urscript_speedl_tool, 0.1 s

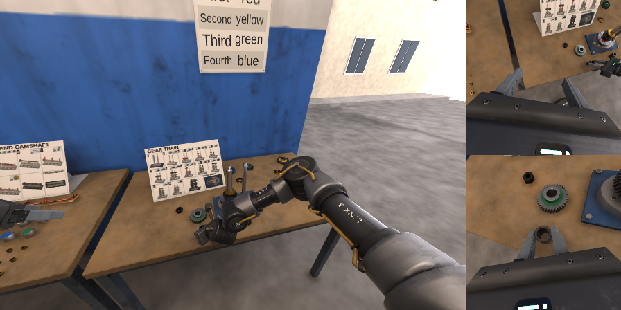R -130 615 423, -47 70 53, 75 0 66, 30. L -495 333 278, 14 77 63, 98 0 -21, 80. Base. Head -11 30. Camera 1448, 0 50 87, 100 0 0

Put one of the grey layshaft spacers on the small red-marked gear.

speedl(in_tool([0.145, 0.135, -0.124, 0.00, 0.00, 0.00]), a=5) # right
rq_move(229) # right
speedl(in_tool([0.000, 0.000, 0.000, 0.00, 0.00, 0.00]), a=5) # left
rq_move(70) # left
set_base([0.000, 0.000, 0.00])
set_head([0.00, 0.00])
